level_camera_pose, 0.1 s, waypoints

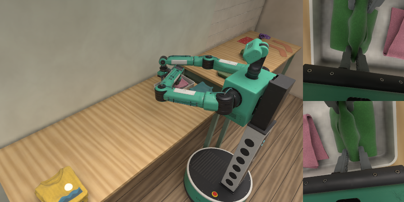R 184 1089 1634, 13 98 -16, -77 0 -64, 24. L 245 1088 1563, -14 98 16, 77 0 64, 12. Base. Camera 1946, 4 62 78, 100 -6 0
R546772659513598484423500436024 L561772641486598516577500564012 B500500500

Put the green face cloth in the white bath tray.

R546772659513598484423500436028 L561772641486598516577500564018 B500499500
